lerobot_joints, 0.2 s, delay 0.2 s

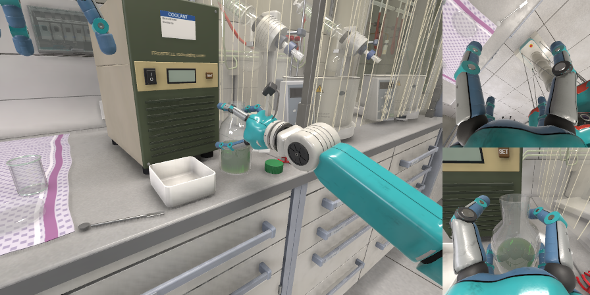R joints 7 19 3 106 8 -23 146, 581 -370 126, 100 0 0, 0 -71 -71, 115, tips 0 -61 124, 32 0 123, 0 68 124, -70 0 123. L joints 107 26 -71 82 -73 96 -10, 419 -12 274, 0 0 -100, 0 -100 0, 126, tips 0 73 123, 73 0 123, 0 -73 123, -73 0 123. Torso joints 512. Camera 155 -51 247, 79 -51 -33, -54 -84 0
{"right_j1.pos": 7.3, "right_j2.pos": 18.9, "right_j3.pos": 3.1, "right_j4.pos": 106.1, "right_j5.pos": 8.4, "right_j6.pos": -23.0, "right_j7.pos": 145.9, "right_grip.pos": 91, "right_thumb_x.pos": 0.0, "right_thumb_y.pos": -60.7, "right_thumb_z.pos": 123.6, "right_index_x.pos": 32.5, "right_index_y.pos": 0.0, "right_index_z.pos": 123.5, "right_middle_x.pos": 0.0, "right_middle_y.pos": 67.8, "right_middle_z.pos": 123.8, "right_ring_x.pos": -69.6, "right_ring_y.pos": 0.0, "right_ring_z.pos": 123.1, "left_j1.pos": 106.5, "left_j2.pos": 25.7, "left_j3.pos": -71.2, "left_j4.pos": 81.8, "left_j5.pos": -72.8, "left_j6.pos": 95.7, "left_j7.pos": -10.3, "left_grip.pos": 100, "left_thumb_x.pos": 0.0, "left_thumb_y.pos": 72.7, "left_thumb_z.pos": 123.1, "left_index_x.pos": 72.8, "left_index_y.pos": 0.0, "left_index_z.pos": 123.1, "left_middle_x.pos": 0.0, "left_middle_y.pos": -72.8, "left_middle_z.pos": 123.1, "left_ring_x.pos": -72.8, "left_ring_y.pos": 0.0, "left_ring_z.pos": 123.1, "t1.pos": 511.7}

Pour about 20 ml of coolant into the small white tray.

{"right_j1.pos": 7.3, "right_j2.pos": 18.9, "right_j3.pos": 3.1, "right_j4.pos": 106.1, "right_j5.pos": 8.4, "right_j6.pos": -23.0, "right_j7.pos": 145.8, "right_grip.pos": 57, "right_thumb_x.pos": 0.0, "right_thumb_y.pos": -28.6, "right_thumb_z.pos": 121.0, "right_index_x.pos": -3.5, "right_index_y.pos": 0.0, "right_index_z.pos": 104.2, "right_middle_x.pos": 0.0, "right_middle_y.pos": 20.2, "right_middle_z.pos": 123.3, "right_ring_x.pos": -20.7, "right_ring_y.pos": 0.0, "right_ring_z.pos": 123.3, "left_j1.pos": 106.5, "left_j2.pos": 25.7, "left_j3.pos": -71.2, "left_j4.pos": 81.8, "left_j5.pos": -72.8, "left_j6.pos": 95.7, "left_j7.pos": -10.3, "left_grip.pos": 100, "left_thumb_x.pos": 0.0, "left_thumb_y.pos": 72.7, "left_thumb_z.pos": 123.1, "left_index_x.pos": 72.8, "left_index_y.pos": 0.0, "left_index_z.pos": 123.1, "left_middle_x.pos": 0.0, "left_middle_y.pos": -72.8, "left_middle_z.pos": 123.1, "left_ring_x.pos": -72.8, "left_ring_y.pos": 0.0, "left_ring_z.pos": 123.1, "t1.pos": 511.7}
